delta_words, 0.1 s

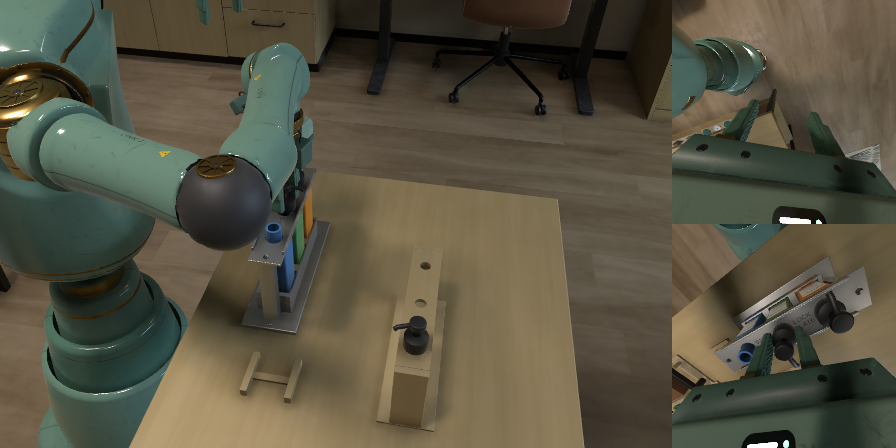R -82 611 767, 0 100 0, 49 0 87, 31. L -223 483 1184, -9 99 9, 71 0 70, 68. Base. Camera 776, 0 66 75, 100 0 0

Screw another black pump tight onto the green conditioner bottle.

R down 3 near 1 cw 29 close 6 L right 1 B500500500
